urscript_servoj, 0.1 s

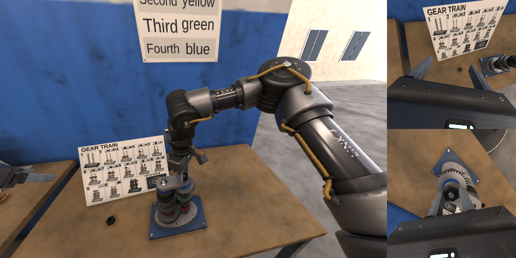R joints 118 7 -107 103 -71 24 132, 479 -46 1046, 0 0 -100, -81 59 0, 36. L joints 138 76 -120 122 -61 3 -66, 515 409 1116, 59 -27 -77, -41 -91 0, 88. Torso joints 727. Base. Head -11 30. Camera 139 -18 1448, 85 -17 -50, -20 -98 0
servoj([2.0610, 0.1163, -1.8651, 1.7900, -1.2323, 0.4218, 2.3074]) # right
rq_move(172) # right
servoj([2.4016, 1.3260, -2.0862, 2.1264, -1.0684, 0.0541, -1.1444]) # left
rq_move(50) # left
set_torso([0.727])
set_base([0.000, 0.000, 0.0000])
set_head([-0.1990, 0.5224])

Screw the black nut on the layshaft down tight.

servoj([2.0623, 0.1193, -1.8650, 1.7919, -1.2332, 0.4223, 2.3055]) # right
rq_move(225) # right
servoj([2.4019, 1.3256, -2.0859, 2.1279, -1.0688, 0.0535, -1.1428]) # left
